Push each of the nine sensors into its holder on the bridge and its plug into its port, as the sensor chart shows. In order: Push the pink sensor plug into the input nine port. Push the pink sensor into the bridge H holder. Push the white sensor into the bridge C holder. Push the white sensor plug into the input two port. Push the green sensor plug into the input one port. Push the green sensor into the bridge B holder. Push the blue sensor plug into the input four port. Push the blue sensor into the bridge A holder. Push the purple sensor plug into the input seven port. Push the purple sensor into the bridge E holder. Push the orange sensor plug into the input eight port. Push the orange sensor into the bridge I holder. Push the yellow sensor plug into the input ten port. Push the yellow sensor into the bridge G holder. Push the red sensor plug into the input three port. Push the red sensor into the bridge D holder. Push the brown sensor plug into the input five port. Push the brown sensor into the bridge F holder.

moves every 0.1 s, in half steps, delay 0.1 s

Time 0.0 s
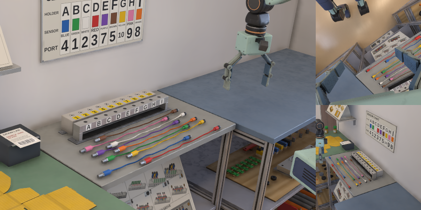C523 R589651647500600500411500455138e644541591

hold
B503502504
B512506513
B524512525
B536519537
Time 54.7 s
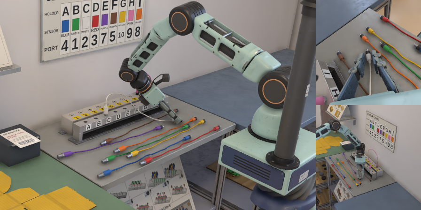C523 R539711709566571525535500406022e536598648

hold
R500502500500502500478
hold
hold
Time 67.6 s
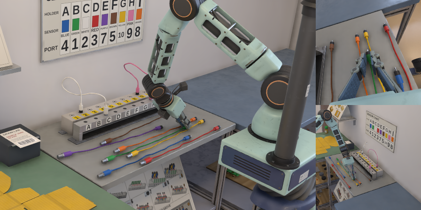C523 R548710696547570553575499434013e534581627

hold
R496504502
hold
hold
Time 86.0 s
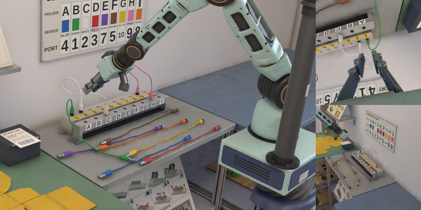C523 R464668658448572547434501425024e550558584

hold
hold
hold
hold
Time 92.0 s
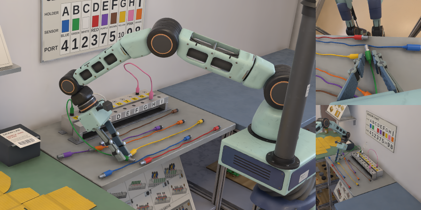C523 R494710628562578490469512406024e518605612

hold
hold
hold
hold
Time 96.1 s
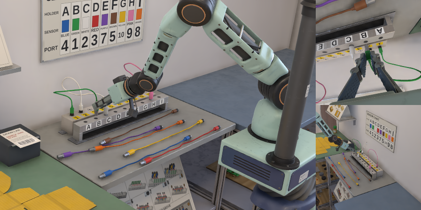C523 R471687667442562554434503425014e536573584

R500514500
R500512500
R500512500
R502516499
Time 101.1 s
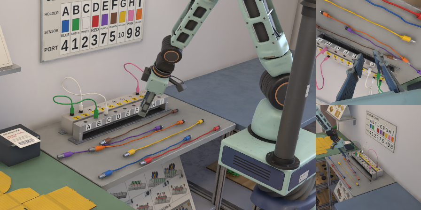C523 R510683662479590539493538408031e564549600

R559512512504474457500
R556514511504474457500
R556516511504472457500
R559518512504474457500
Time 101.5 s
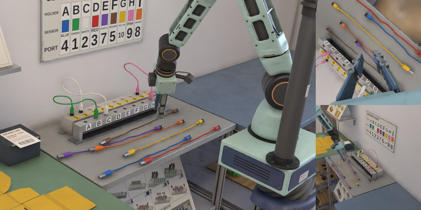C523 R525686665503592539528537411031e562550605

R556520511504474457500
R553524510504474457500
R553526510504474457500
R550530509504474457500
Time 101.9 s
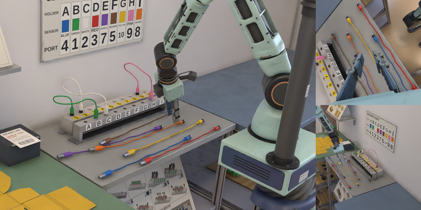C523 R536690667521587544553527420031e556554605

R548538508504472457500
R541542508505474459500
R525536505504478466500
R510528501504482473500
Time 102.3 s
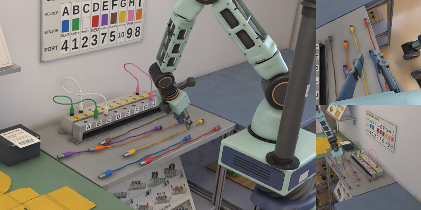C523 R547698669540575553576507435031e539567602

R502516499501490486500
hold
R502500499500500500500
hold
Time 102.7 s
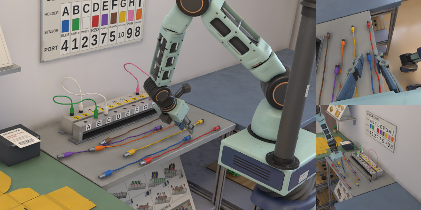C523 R548701669543570557580500440031e536571601

R501504502500500500489
R500516509
R501528515498502501500
R502530517
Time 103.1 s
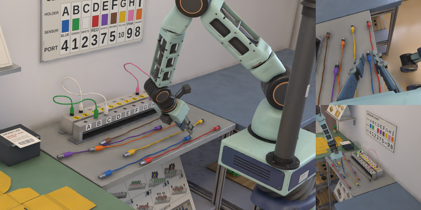C523 R548704670543570557580500440020e534573602

R502528512500502500500
R502522504
R500518500
R498512501
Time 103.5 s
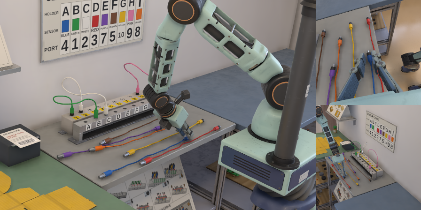C523 R548709672544570556579499438020e530578604

R498508501
hold
hold
R498506501499500503480
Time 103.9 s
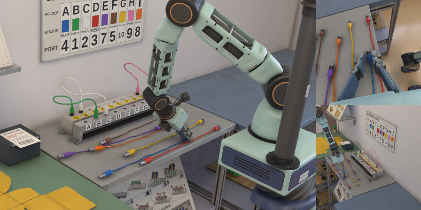C523 R548710672544570556579499438020e530579604

hold
hold
hold
hold
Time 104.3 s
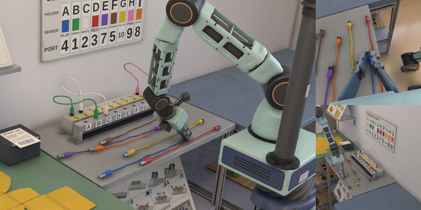C523 R549710672544570556579499438013e530579604

hold
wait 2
R495480503498512522500
R491452505495528541500
R486432508492538552500
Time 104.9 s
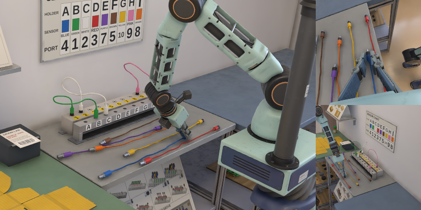C523 R547705673538577550571510431012e537570606

R471426509490540558500
R458428511490542558500
R452436512490542558500
R443444513491542559500
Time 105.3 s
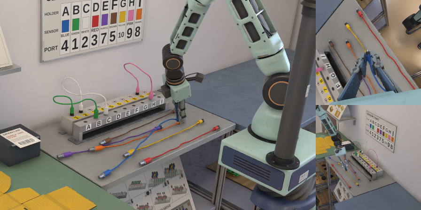C523 R539690675514592536537529412012e561552614

R437450514492542561500
R432456514493542558500
R431462515491542559500
R428468514491542559500
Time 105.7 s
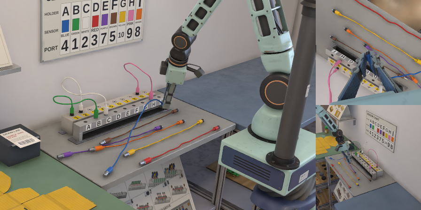C523 R526681677486594531498531405012e573547616

R424474516492540561500
R420480516492542561500
R418484517493540558500
R415492516493534549500
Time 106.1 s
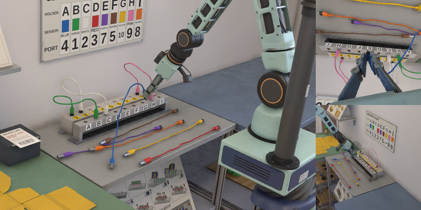C523 R507675682454580537453513413012e580547625

R414498517494526540500
R413506520497514524500
R413512524
R416522525
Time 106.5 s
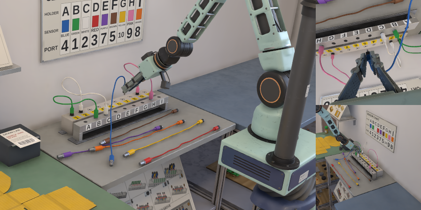C523 R489676687444572542441500420012e571553633

R423532526
R430544526500500500500
R439552526
R459548520
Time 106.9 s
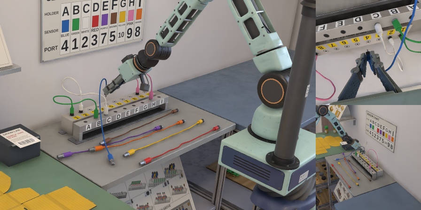C523 R473684693444572541440500420012e558563638

R477536512
R488520504
R496508500
hold
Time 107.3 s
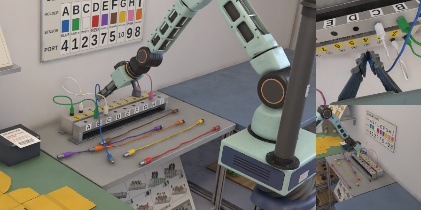C523 R470689695444572542440500420012e554567640

hold
hold
hold
R501510497
R501518497
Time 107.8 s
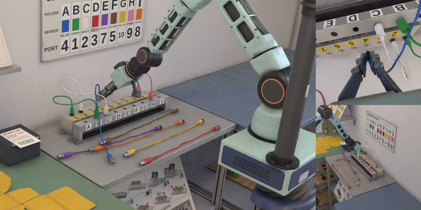C523 R470689695444572542441500420012e554568640

R499518498501498502500
R500514500
R502514499
R500512500
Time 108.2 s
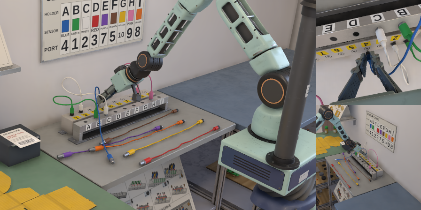C523 R470693694443571541441500419012e553570643

R500512500
R502516499
R501520497
R504524498
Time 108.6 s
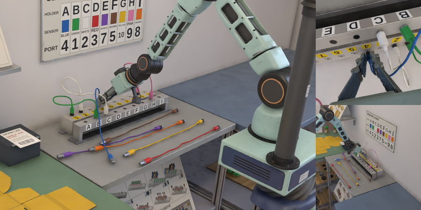C523 R470694694442570542441500419012e552571644

R504528498
R502532499
R502528499
hold
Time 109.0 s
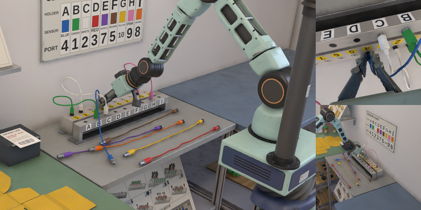C523 R470696695441569543441500419013e552572645

R503516496
R504506498
R504500498
R504496498
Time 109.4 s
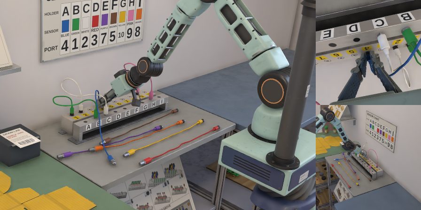C523 R470696695442570542441500419012e552572644

hold
hold
hold
hold
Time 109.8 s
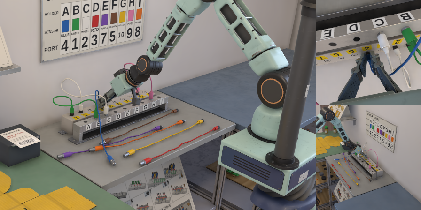C523 R470696695443571541441500419012e552572644

hold
hold
hold
R500498500
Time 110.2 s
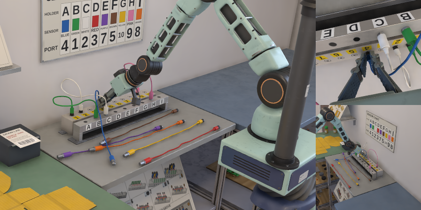C523 R470696695443571541441500419012e552572644

hold
hold
hold
R502498499500500500511
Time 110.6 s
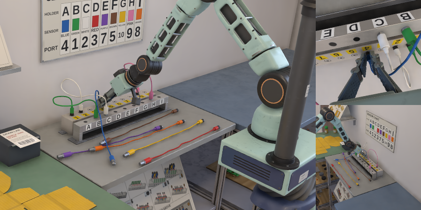C523 R470696695443571541441500419012e552572644

hold
hold
R500502500
R500498500
R499482498
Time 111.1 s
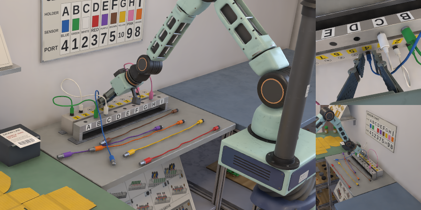C523 R470695695443571541441500419024e552571644

R504466495
R513452491
R524440482
R540432469
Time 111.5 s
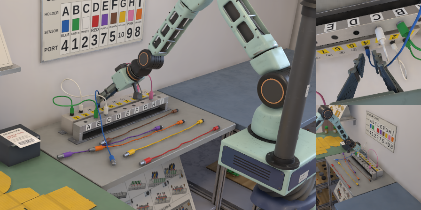C523 R471689694443571541441500419024e555566641

R553426463
R560424459
R553434460
R531462477
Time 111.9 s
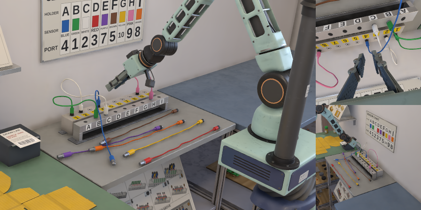C523 R483671685443571541441500419024e571550627

hold
hold
hold
R510494481486506491507
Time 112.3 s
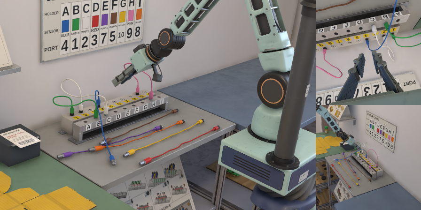C523 R486668683443571541441500419024e573549626

R519490463473512483500
R515492444466514480500
R509506436464514476500
R504516432462516473500e464508463
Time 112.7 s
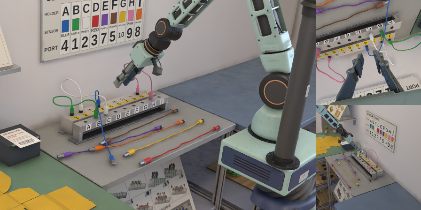C523 R489667676454583532436493424031e571547616

R502522428460516472500e461516487
R502528428459518470500
R497532427460518472500
R493538429458516473500
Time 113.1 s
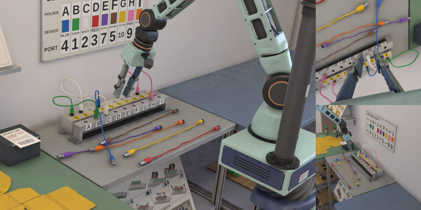C523 R489671661475596510425487436031e562550611

R492540431455516472500
R491544437458518473500
R490548435458518473523
R490550439458516473500
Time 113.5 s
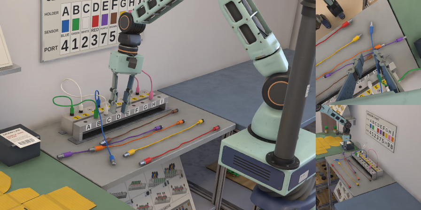C523 R487681644498597477413487453031e545564618

R490554444456516474500
R490560448458518473500
R491564455458518473500
R494558467463516477500
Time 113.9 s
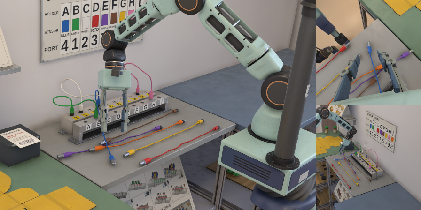C523 R485693631513584448405494468054e532584628

R497546486470514482500
R500528496480508488500
R500512500491504496500
hold
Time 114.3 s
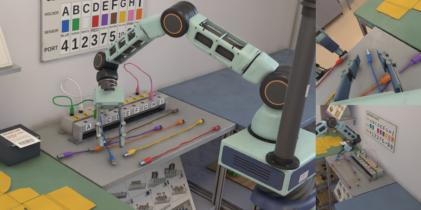C523 R485702628518570431403501476054e528598636

hold
R500502500501500502470
R503516494508500502500
R506528490514500504500
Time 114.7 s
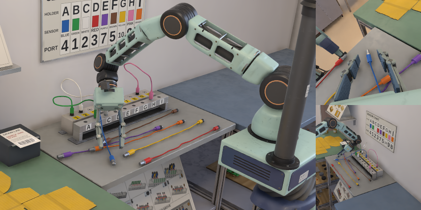C523 R485702628517570431403500477052e529598636

R506530490516500505500
R503528494516500505500
R503524496511498503500
R501518497
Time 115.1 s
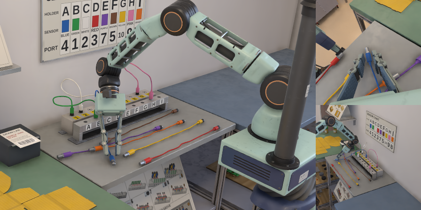C523 R486708626514578439403500477024e528594631

R500512500
R500508500
hold
hold
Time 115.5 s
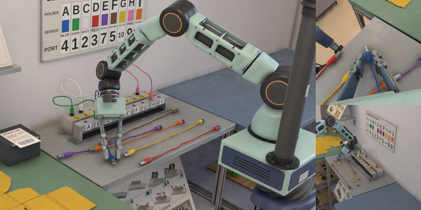C523 R486711626514579440403500476024e528595631

R500502500500500500476
hold
hold
hold
hold
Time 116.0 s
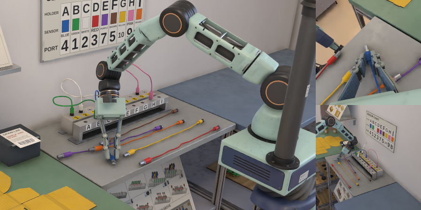C523 R486711626515579440403500476015e528595631

hold
hold
hold
R497482504514496509500
R498464508528492519500e521420446
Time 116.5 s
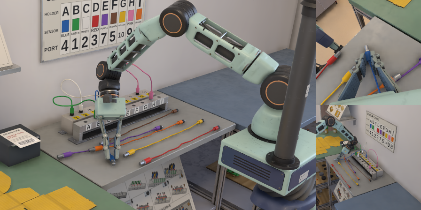C523 R486711626514579441403499476014e528592629

R497446511537488523500e534400429
R494442515542486523500
R491442521545486524500
R489444522543486525500
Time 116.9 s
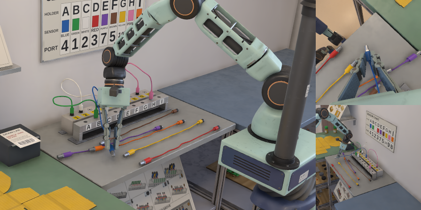C523 R485700629502594467407490466014e538571614

R486446525543484525500
R485450526542486523500
R482452530543486525500
R480456531543486525500
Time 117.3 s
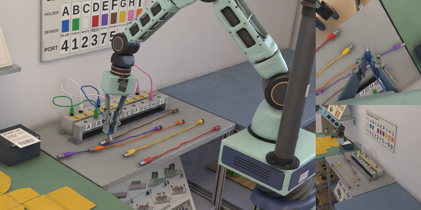C523 R482689634488599494413487453014e547560605

R476464536543486525500
R471470539543486525500
R466478543544486526500
R465488544544486526500
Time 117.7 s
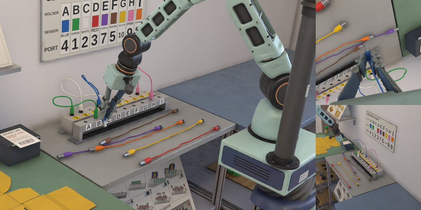C523 R477681642468592523421488440014e554555595

R460502544544488526500
R458512545543488525500
R461522542538488520500
R465528537529490516500
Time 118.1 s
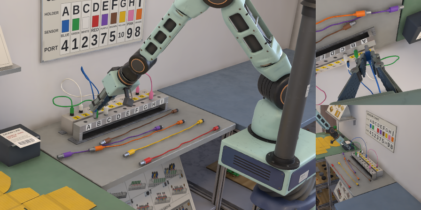C523 R468681652447570547431496428014e544565581

R472528529517496511500
R482524521
R492514511500500500500
hold
